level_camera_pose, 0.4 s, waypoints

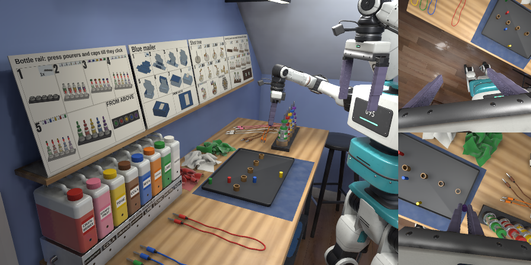R 365 473 1467, -9 100 1, 20 0 98, 15. L 456 210 855, 0 100 0, -12 0 99, 128. Base. Camera 1548, 0 34 94, 100 0 0
R591618617491600501520500598015 L614553464500600500488500599128 B500500500

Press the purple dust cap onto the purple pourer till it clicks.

R603613638492600504542500591007 L614552464500600500488500599128
